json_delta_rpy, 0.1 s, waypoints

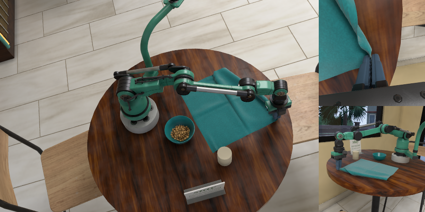R 450 220 766, 5 2 -100, 70 71 5, 2. Camera 560 -387 1866, -39 35 -85, 84 52 -17

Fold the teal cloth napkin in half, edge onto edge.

{"arm": {"position": {"x": 0.7, "y": 0.4, "z": 0.8}, "grip": 0.32}}
